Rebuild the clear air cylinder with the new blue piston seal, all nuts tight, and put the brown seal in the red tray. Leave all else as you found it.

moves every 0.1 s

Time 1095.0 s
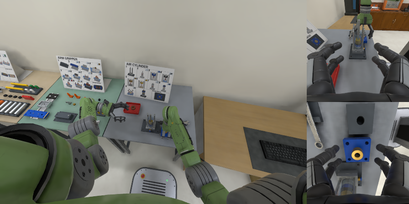C554 R525694327500600499485499401083t518451646i518549646m482550646r482450646e547627253 L453665348595526485485500401073t518544647i518456647m482457647r482544646e428614297

R501505499
R501511500
R500514499
R500512499
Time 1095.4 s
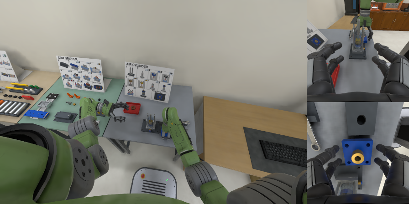C554 R524698327500600499485499401083t518451646i518549646m482550646r482450646e547628253 L453665348595526485485500401073t518544647i518456647m482457647r482544646e428614297

R501508499501500500500
R501505500
hold
hold
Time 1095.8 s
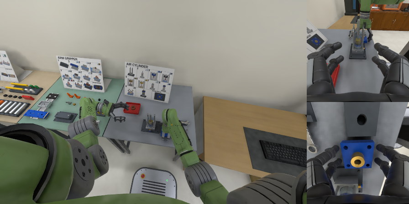C554 R525700327500600500485500401083t518451646i518549646m482550646r482450646e547629253 L453665348595526485485500401073t518544647i518456647m482457647r482544646e428614297

hold
Rt500507500i500493500m500494500r500506500
Rt500512500i500488500m500488500r500512500
Rt500506500i500492500m500492500r500508500
Rt500518498i500474497m500474497r500526497
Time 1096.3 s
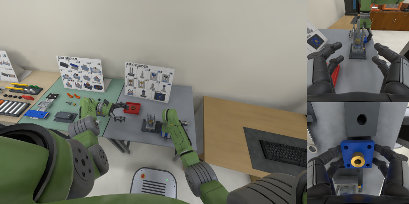C554 R525700327500600500485500401066t518459646i518541646m482541646r482459646e547629253 L453665348595526485485500401073t518544647i518456647m482457647r482544646e428614297

Rt500499500i500500501m500499500r500501500
Rt500514498i500478496m500479496r500522496
Rt500529493i500459487m500459487r500541487
Rt500538488i500448478m500448479r500552478
Rt500534489i500452481m500453482r500548481
Rt500529492i500458486m500459486r500542486
Rt500524495i500464490m500465490r500536490
Rt500520496i500469492m500469492r500531492
Rt500518497i500472494m500473494r500528494
R501497499t500517497i500474494m500475495r500525495
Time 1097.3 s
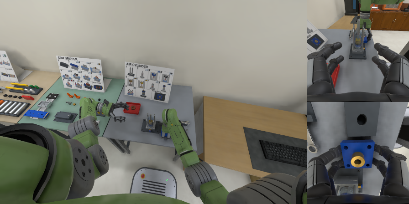C554 R525700327500600500485500401062t518461646i518539646m482539646r482461646e547629253 L453665348595526485485500401073t518544647i518456647m482457647r482544646e428614297

R501493499
R501485499t500518497i500473494m500473495r500527494
R500476499t500520496i500471493m500472493r500529493
R500470499500501500500m500471493
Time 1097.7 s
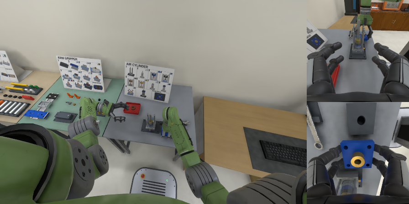C554 R525693327500600500484500401062t518461646i518539646m482539646r482461646e547628252 L453665348595526485485500401073t518544647i518456647m482457647r482544646e428614297

R500469499500504500500
R500471499500508500500
R500474499499513500500
R499475500499515500500
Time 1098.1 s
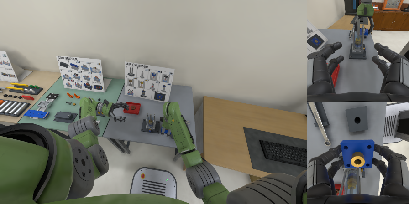C554 R524682327500600500471500404062t518461646i518539646m482539646r482461646e547625253 L453665348595526485485500401073t518544647i518456647m482457647r482544646e428614297

R499476500500516500500
R498476500500516500500t500519496i500472493m500472493
R499477499499517500500
R499476500500516500500
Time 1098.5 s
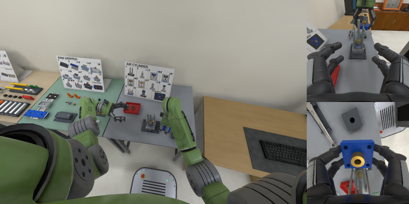C554 R523674327500600500452500412062t518461646i518539646m482539646r482461646e546622254 L453665348595526485485500401073t518544647i518456647m482457647r482544646e428614297

R499477500500516500500
R499477500500516500500
R499477500500517500500
R498478500499516500500
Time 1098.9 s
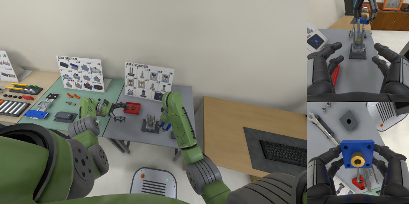C554 R523663328500600501430500428062t518461646i518539646m482539646r482461646e546619255 L453665348595526485485500401073t518544647i518456647m482457647r482544646e428614297

R496480501499516500500
R493482503500516500500
R491484503500516500500
R491484504500516500500
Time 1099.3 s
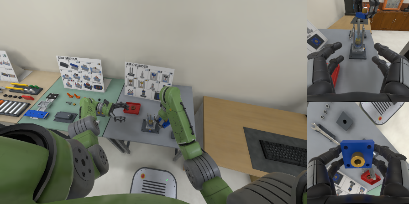C554 R519657329500600500416500446062t518461646i518539646m482539646r482461646e544616259 L453665348595526485485500401073t518544647i518456647m482457647r482544646e428614297

R492484504500516500500
R491484503500516500500
R490484503500516501500
R489486504500516501500
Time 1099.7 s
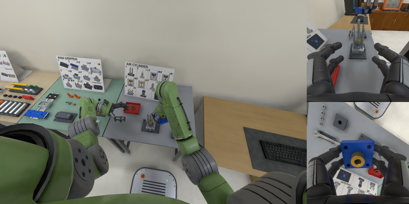C554 R515651331500600500406500467062t518461646i518539646m482539646r482461646e542613262 L453665348595526485485500401073t518544647i518456647m482457647r482544646e428614297

R486489507500517500500
R482493508500517500500
R479496509500516500500
R478497510501516500500
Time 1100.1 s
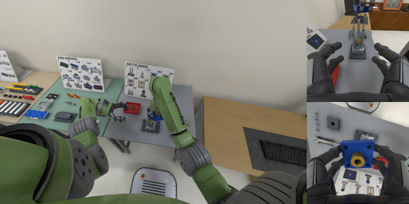C554 R509649335500600499401500488062t518461646i518539646m482539646r482461646e538612268 L453665348595526485485500401073t518544647i518456647m482457647r482544646e428614297

R477497510501516501500
R479498509501515501500
R481500508500513501500
R487503505500510500500
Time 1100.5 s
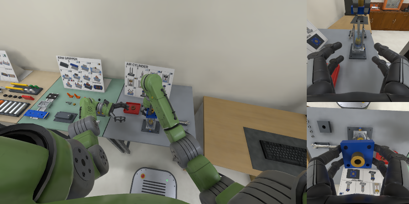C554 R499649340500600499401500511062t518461646i518539646m482539646r482461646e532613274 L454665348595526485485500401073t518544647i518456647m482457647r482544646e428614297

R493506502501506501500
R498506500501503501500
R501504499
R501501499
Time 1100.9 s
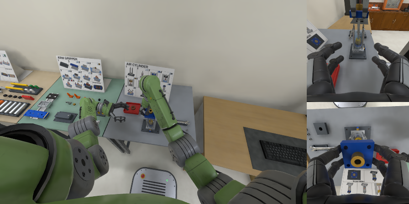C554 R497652340500600500401500516062t518461646i518539646m482539646r482461646e531615276 L454665348595526485485500401073t518544647i518456647m482457647r482544646e428614297

hold
hold
hold
R501499498500499500500
R501501498
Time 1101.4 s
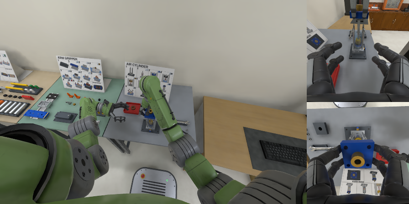C554 R497652340500600500401500515062t518461646i518539646m482539646r482461646e531615276 L454665348595526485485500401073t518544647i518456647m482457647r482544646e428614297

R501502498500499500500
R501503499e500499500
R501503499e500498499
R501503499e500498499
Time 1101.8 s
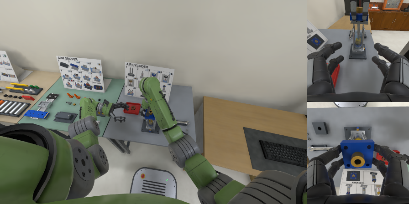C554 R497654340500600500401500514062t518461646i518539646m482539646r482461646e531616275 L453666348595526485485500401073t518544647i518456647m482457647r482544646e428614297

R501504499e500500499
R501504498e500501499
R501502498
hold
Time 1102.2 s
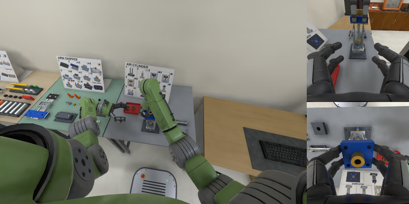C554 R497656340500600500401500514062t518461646i518539646m482539646r482461646e532616275 L454666348595526485485500401073t518544647i518456647m482457647r482544646e428614297

hold
R501502499
R501506499
R501508499
R501507499
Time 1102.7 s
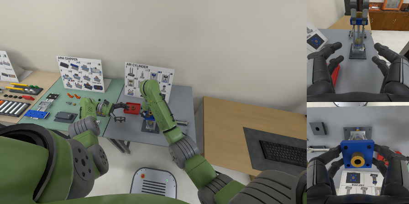C554 R497659340500600499401500514062t518461646i518539646m482539646r482461646e532618275 L454666348595526485485500401073t518544647i518456647m482457647r482544646e428614297

R501506498
R501504498
hold
hold
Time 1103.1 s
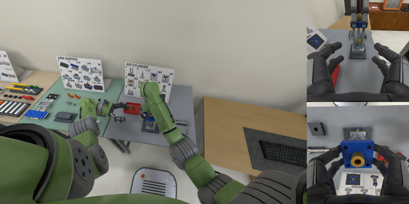C554 R497661340500600499401500514062t518461646i518539646m482539646r482461646e532619274 L454666348595526485485500401073t518544647i518456647m482457647r482544646e428614297

hold
hold
R501499499501501500500
hold
R501500499500501500500
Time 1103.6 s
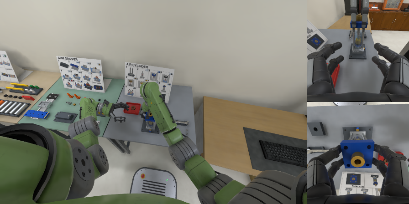C554 R497661340500600500401500515062t518461646i518539646m482539646r482461646e532620274 L454666348595526485485500401073t518544647i518456647m482457647r482544646e428614297

R501501499
R501501499
R501501499
R501501499
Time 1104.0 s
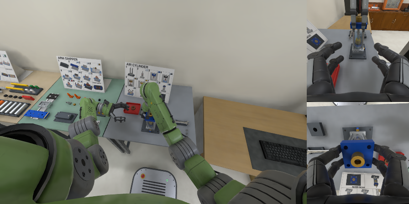C554 R497662340500600500401500515062t518461646i518539646m482539646r482461646e532620274 L454666348595526485485500401073t518544647i518456647m482457647r482544646e428614297

R501502498
R501502498
R501502498
R501500499
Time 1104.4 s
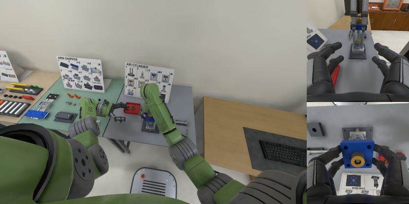C554 R497664340500600500401500515062t518461646i518539646m482539646r482461646e532621274 L454666348595526485485500401073t518544647i518456647m482457647r482544646e428614297

hold
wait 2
R501501498
R501504498
R501505499
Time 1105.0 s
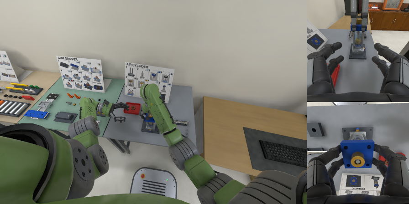C554 R497665340500600500401500515062t518461646i518539646m482539646r482461646e532621274 L454666348595526485485500401073t518544647i518456647m482457647r482544646e428614297

R501505499
R501505499
R501506498
R501504498
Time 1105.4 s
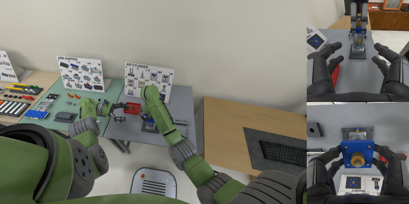C554 R497667340500600500401500516062t518461646i518539646m482539646r482461646e532623273 L454666348595526485485500401073t518544647i518456647m482457647r482544646e428614297

R501504498
R501503499
R501503499
R501502499
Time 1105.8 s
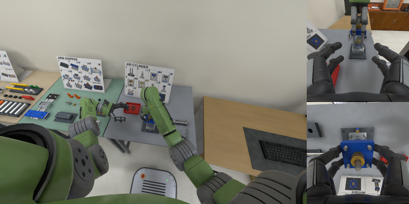C554 R497670340500600500401500515062t518461646i518539646m482539646r482461646e532624273 L454666348595526485485500401073t518544647i518456647m482457647r482544646e428614297

R501502499
R501501499
R501501499
R501500499
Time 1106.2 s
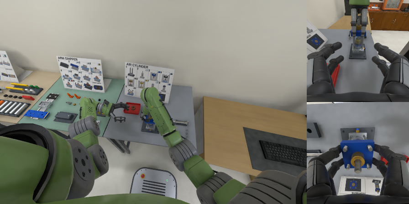C554 R497671340500600500401500515062t518461646i518539646m482539646r482461646e532624273 L454666348595526485485500401073t518544647i518456647m482457647r482544646e428614297

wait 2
Rt500514498i500478496m500479496r500522496
R501498498t500505499i500492499m500493499r500507499
Rt500499500i500501500m500501500r500499500
R501498499t500499500i500501500m500501500r500499500
Rt500498500i500501500m500501500r500499500
Rt500498500i500502500m500502500r500498500
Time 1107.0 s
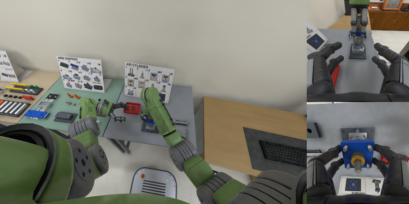C554 R497671340500600500401500515067t518459646i518541647m482541646r482459647e532624273 L454666348595526485485500401073t518544647i518456647m482457647r482544646e428614297

Rt500495500i500505500m500505500r500495500
Rt500493500i500508500m500508500r500492500
Rm500506500
Ri500504500r500496500
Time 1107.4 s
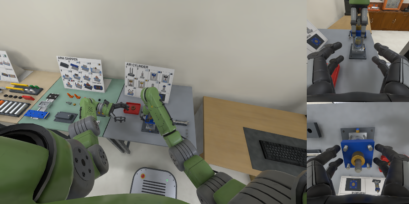C554 R497670340500600500401500515080t518452646i518548647m482548646r482452647e532624273 L454666348595526485485500401073t518544647i518456647m482457647r482544646e428614297

Ri500501500
R501495498
R501490498
R501482499
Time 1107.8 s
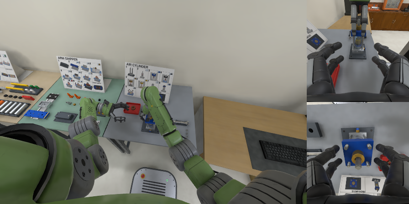C554 R497668340500600500401500516082t518451646i518549647m482549646r482451647e532623273 L453666348595526485485500401073t518544647i518456647m482457647r482544646e428614297

R501477498
R505475497
R509476495
R514479493
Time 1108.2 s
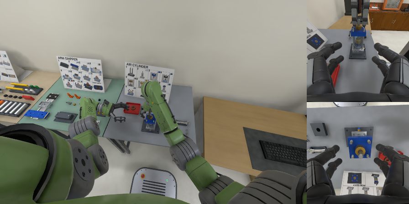C554 R499659339499600500401499515082t518451646i518549647m482549646r482451647e533619273 L454666348595526485485500401073t518544647i518456647m482457647r482544646e428614297

R516483490
R515487491
R511491494
R505495496
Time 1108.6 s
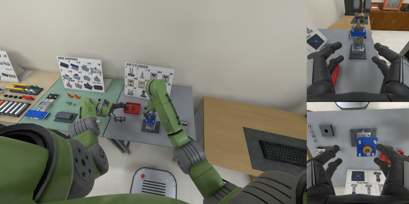C554 R504653337499600500401499516082t518451646i518549647m482549646r482451647e535617271 L453666348595526485485500401073t518544647i518456647m482457647r482544646e428614297

R502499498
hold
hold
hold
Rt500496501i500504501m500504501r500496501
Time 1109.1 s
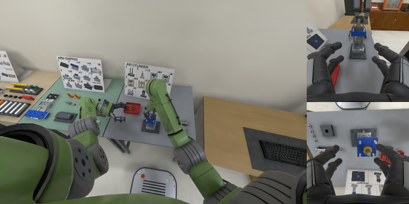C554 R504653336500600500401500515082t518451646i518549647m482549646r482451647e536616270 L453666348595526485485500401073t518544647i518456647m482457647r482544646e428614297

Rt500488503i500512502m500512502r500488502
Rt500481502i500520501m500520501r500481501
Rt500483500i500520499m500520499r500480499
Rt500487498m500514498
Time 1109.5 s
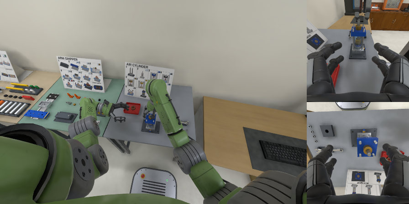C554 R504653336500600500401500515119t518433648i518568648m482568648r482432648e536616270 L453666348595526485485500401073t518544647i518456647m482457647r482544646e428614297

hold
hold
hold
R503500497t500505500i500498500m500497500r500502500
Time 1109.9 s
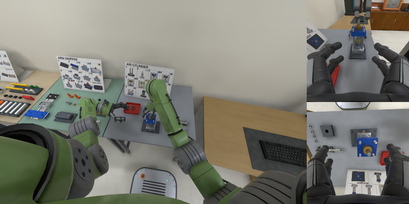C554 R504653336500600500401500515126t518426647i518573647m482574646r482427647e536616270 L453666348595526485485500401073t518544647i518456647m482457647r482544646e428614297

R506501496t500511500i500492500m500491500r500508500
R512502494t500512500i500489500m500487500r500511500
R517503491t500509500i500489500m500488500r500511500
R522505489t500506500i500490500m500488500r500510500
